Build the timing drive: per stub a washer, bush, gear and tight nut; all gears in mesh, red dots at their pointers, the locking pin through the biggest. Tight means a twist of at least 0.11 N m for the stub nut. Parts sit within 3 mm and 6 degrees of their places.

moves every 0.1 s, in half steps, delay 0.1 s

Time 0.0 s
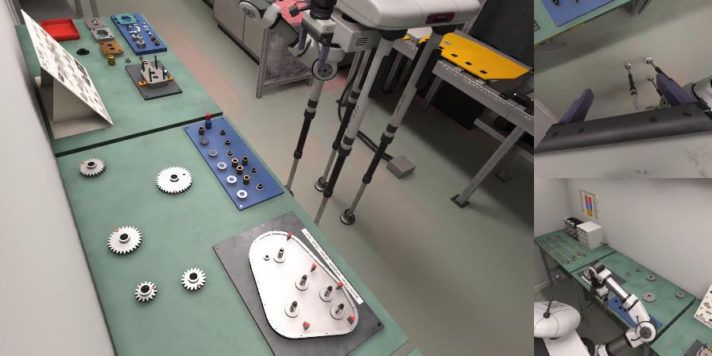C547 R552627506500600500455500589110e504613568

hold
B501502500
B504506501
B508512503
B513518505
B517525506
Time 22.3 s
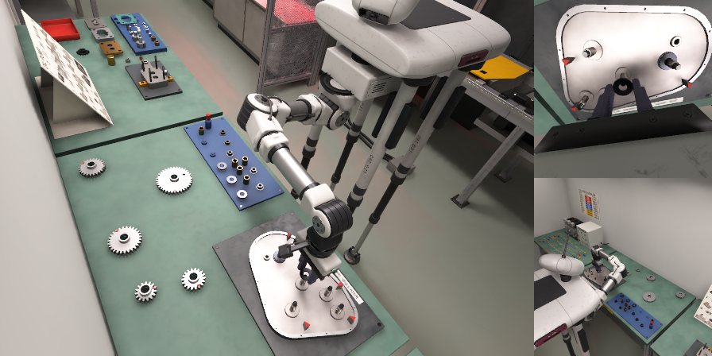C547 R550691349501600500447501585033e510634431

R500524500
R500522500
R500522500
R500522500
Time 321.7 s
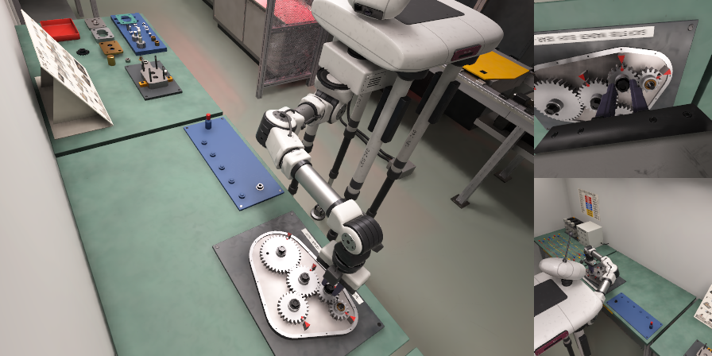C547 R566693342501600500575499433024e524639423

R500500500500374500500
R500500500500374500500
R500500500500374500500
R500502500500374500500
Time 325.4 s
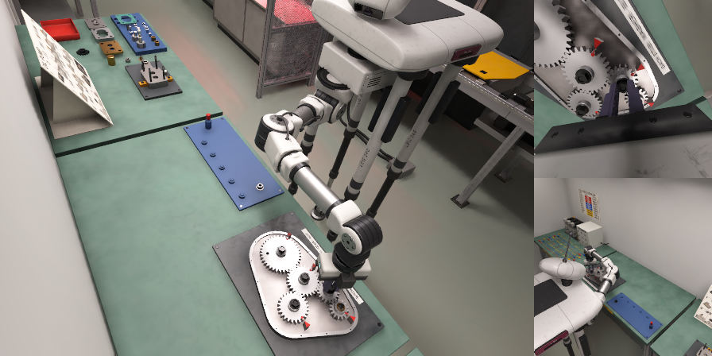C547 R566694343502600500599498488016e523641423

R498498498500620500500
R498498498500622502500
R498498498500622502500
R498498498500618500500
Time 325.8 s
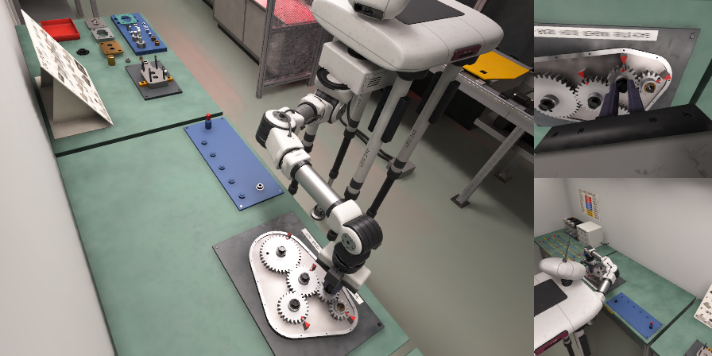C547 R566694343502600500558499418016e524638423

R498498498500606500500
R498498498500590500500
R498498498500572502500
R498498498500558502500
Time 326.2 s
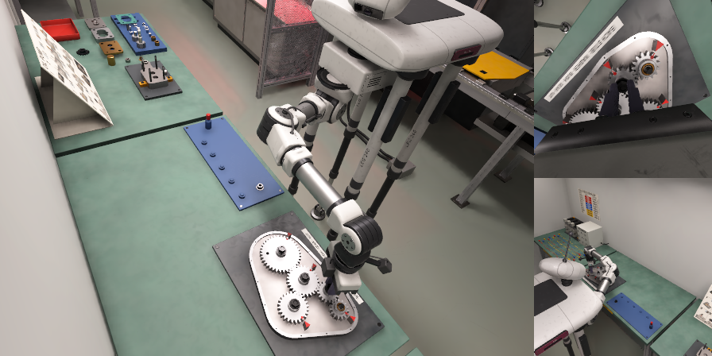C547 R566694343502600500503500400016e524637423

R498498498500546500500
R498498498500536500500
R498498500500528500500
R498498500500520500500
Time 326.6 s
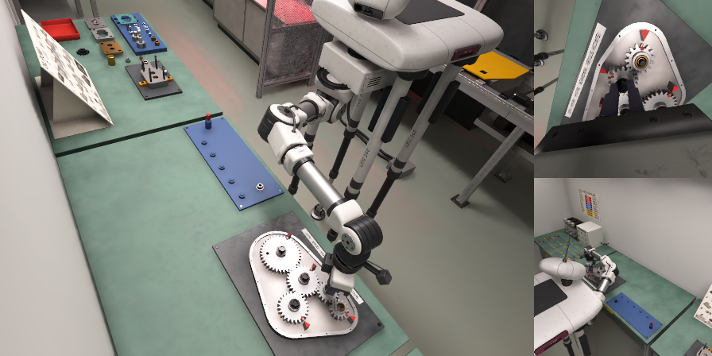C547 R566694343502600500471501404016e525635423

hold
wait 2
R498498498500502500510
R498496498500502502508
hold
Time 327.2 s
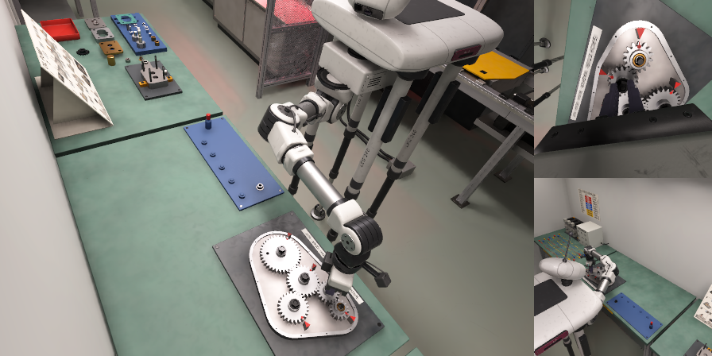C547 R566694343502600500467501406016e525635423

hold
hold
hold
hold
hold
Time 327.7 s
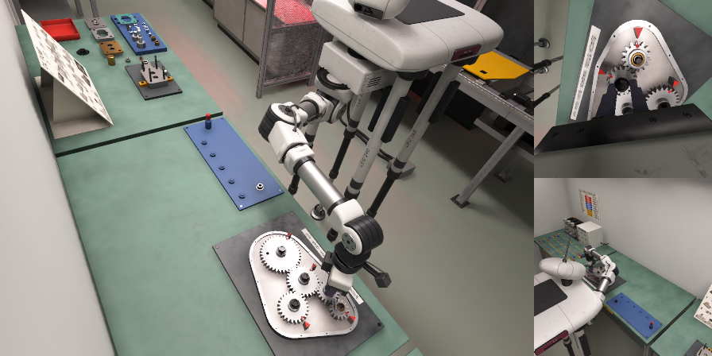C547 R566693342501600500466500406024e525634423

R500488502
R500474502500498498500
R497468508500494498500
R492476517500486500500
R477488544500466500500e458496535
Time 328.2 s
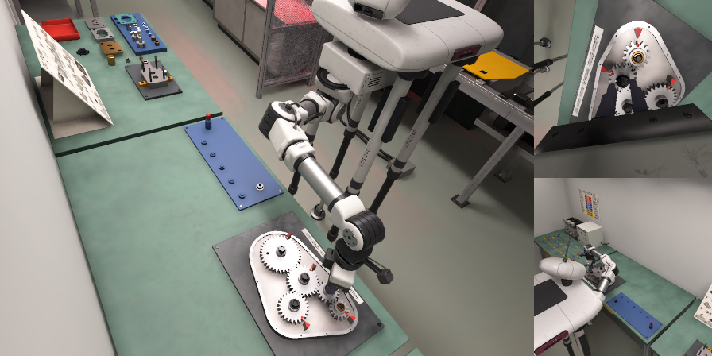C547 R566689343502600500469501405024e524632425

R463496574500444500500e433498557
R450500601502424500500e414502580
R444500616502412500505
R441502624502406500500
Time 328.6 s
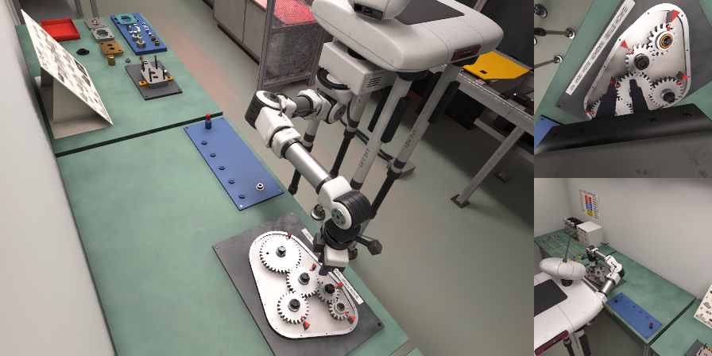C547 R558688359501600500510500400024e509632439

R441502626502404500500
R441500624502404500500
R441500624502404500500
R441500624504404498500e442536620
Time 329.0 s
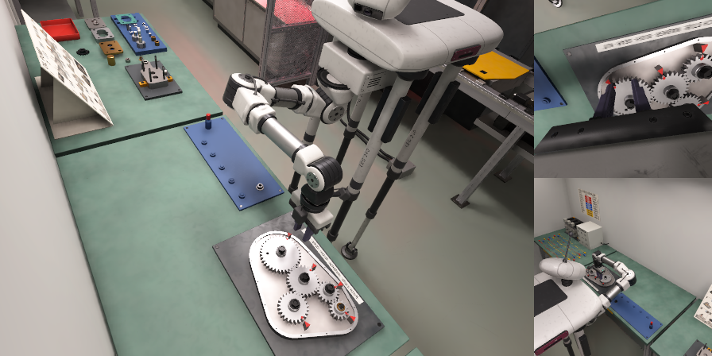C547 R546688383500600500569500427029e495634462

R441500626504404498500e451544621
R441500624502404498500e461546628
R439500624502406500500e476526638
R442502618502410500500e487518641
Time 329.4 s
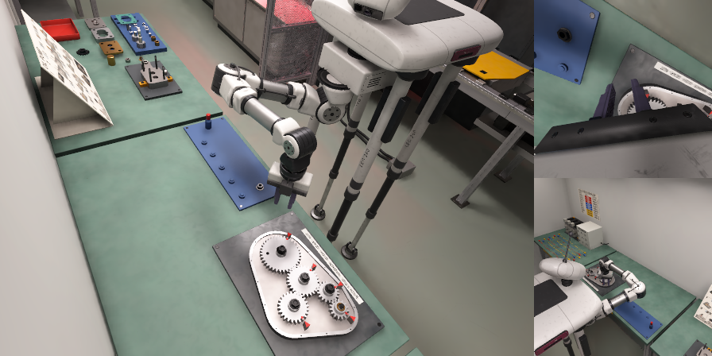C547 R534688408500600500599500485029e487642488

R447506611502416498500e502508635
R457516592502430498500e508508618
R468528571502446500500e510518590
R481540544502464500500
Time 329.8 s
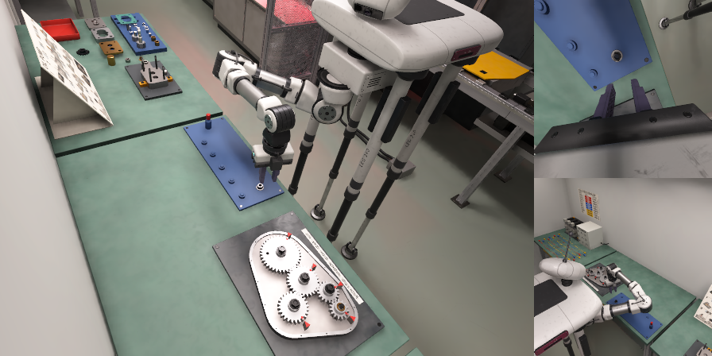C547 R524690428500600499593500537029e487645512

R489546525502480498500
R493534509
R498520504500498500500
R500508500
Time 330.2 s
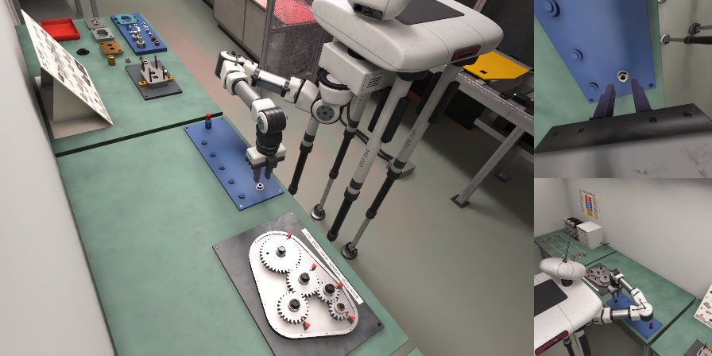C547 R522697433500600500587500549029e488649516

hold
hold
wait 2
R500506502
R500516504
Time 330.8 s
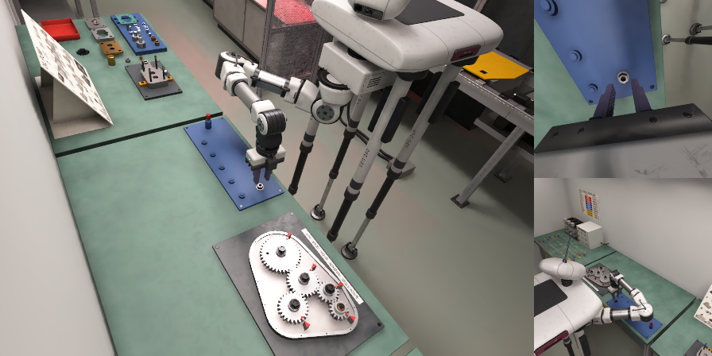C547 R522698433500600500587500549029e488650516

R500532504
R500542502500498500500
R500536500
R500524500
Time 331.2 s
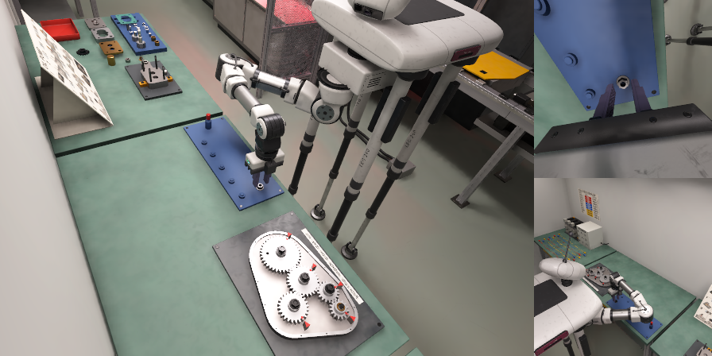C547 R522705433500600500587500550029e487653517

R500510500
hold
hold
R500500500500500500471
hold
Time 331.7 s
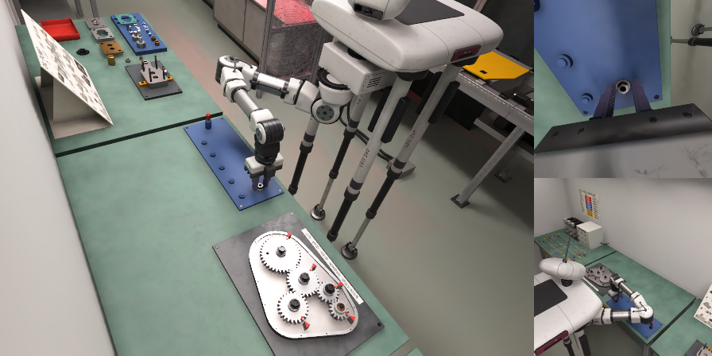C547 R522706433500600500587500550029e487654517

hold
hold
hold
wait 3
R502488498
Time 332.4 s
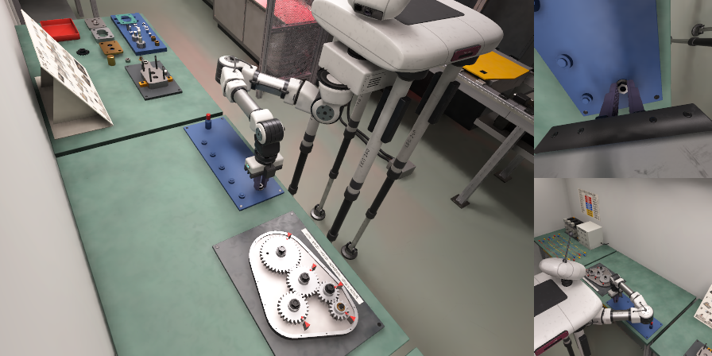C547 R522707433500600500587500550016e487654517

R503472494500498500500
R513440473500486500500
R524418448500472500500
R540416414500454500500
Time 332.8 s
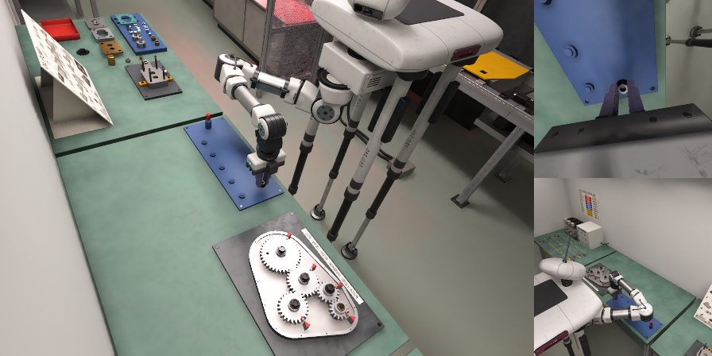C547 R524696429500600500582500558016e487648510

R551432389500440500500
R561460374500432500500
R563484373500430500500
R561498372500430500500
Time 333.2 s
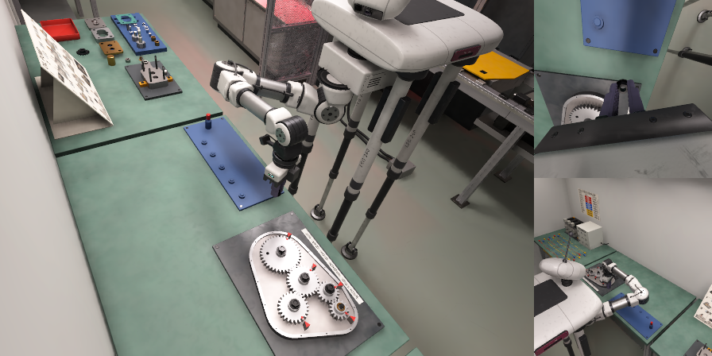C547 R536687405500600501549499587016e487643480

R559502372498430500500
R561502372498430500500
R561504374498430500500
R561502374500430500500
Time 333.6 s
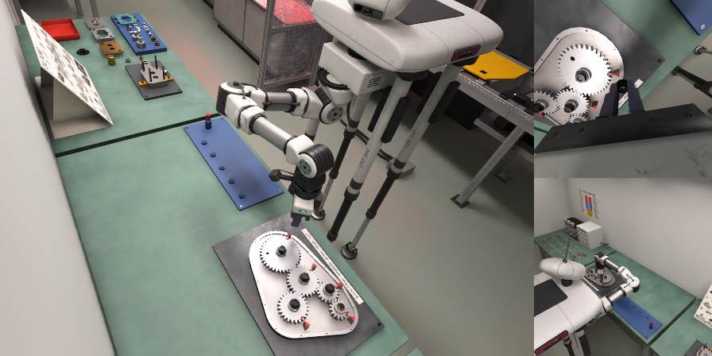C547 R548686380500600501503499600016e496644452

R559502374498430500500
R559502372498430500500
R557504372498430502500
R557502376498432502500
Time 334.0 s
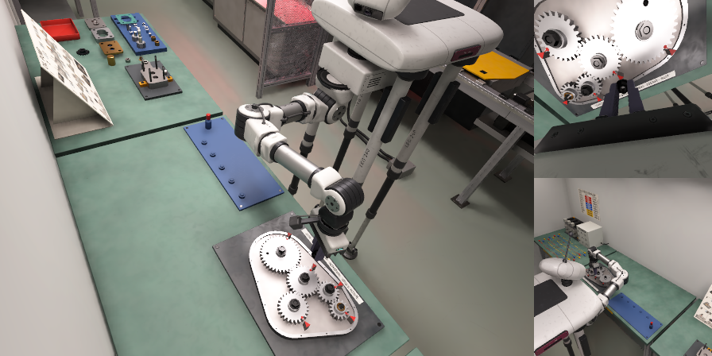C547 R560687355501600501456499590016e513645430

R554502386498436502500
R543504404498446500500
R533510425498458500500
R518514450498472502500
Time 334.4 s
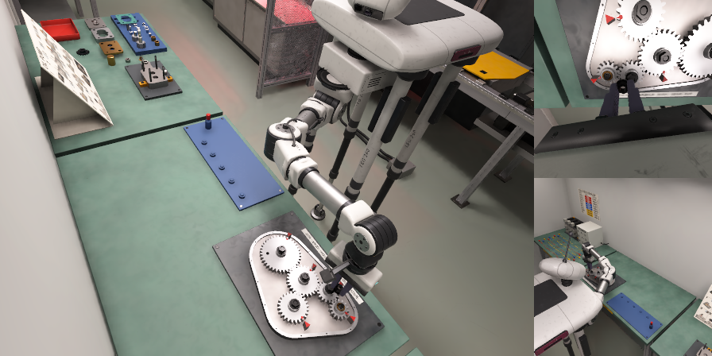C547 R569687337501600501427500569016e529645418

R509514471498484502500
R501510488
R498506496500498500500
hold
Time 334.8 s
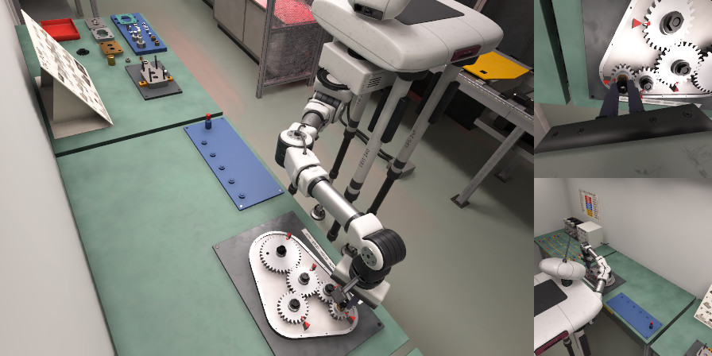C547 R572689332500600500421500561016e537646414

hold
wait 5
R500502500
R500506498500500498500
R498508498
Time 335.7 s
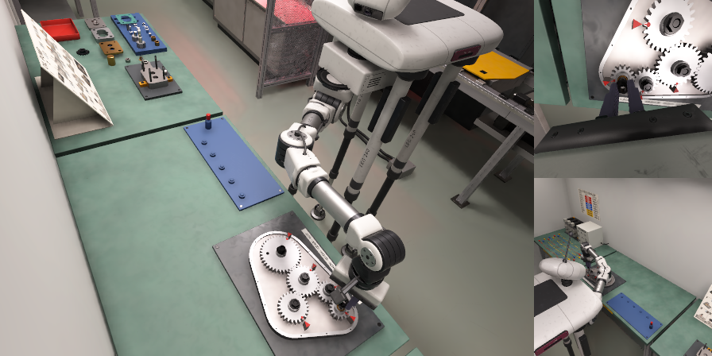C547 R571690332500600500421500561016e537647414

R498510498
R500510500
R500510500
R500510500
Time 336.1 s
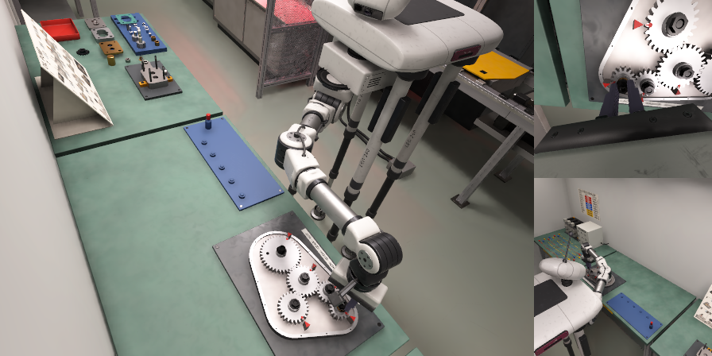C547 R571692331501600500421501561016e536648413

R500510500
R500508500
hold
hold
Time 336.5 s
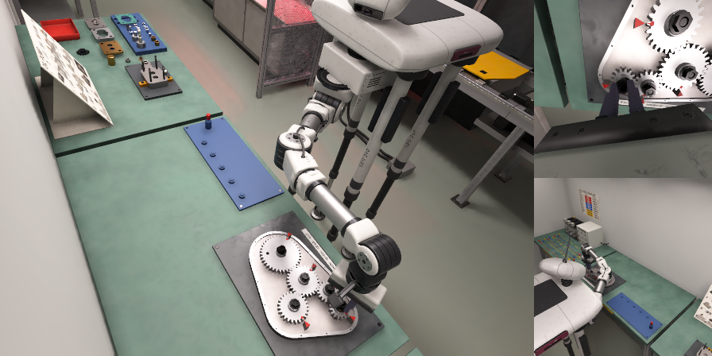C547 R571693331501600500421501561016e536648413

R500504500500550500500
R500504500500600500500
R500502498500628500500
R500502498500630500500
